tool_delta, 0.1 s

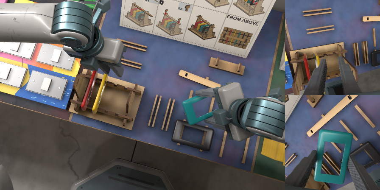R 188 879 157, -27 93 25, 34 34 -88, 69. L -61 833 244, 23 97 -6, 93 -24 -27, 26. Base. Camera 1001, 2 98 21, 100 -2 0

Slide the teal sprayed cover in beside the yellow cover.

R440466488516485464490 L500535474472499501500 B500500500
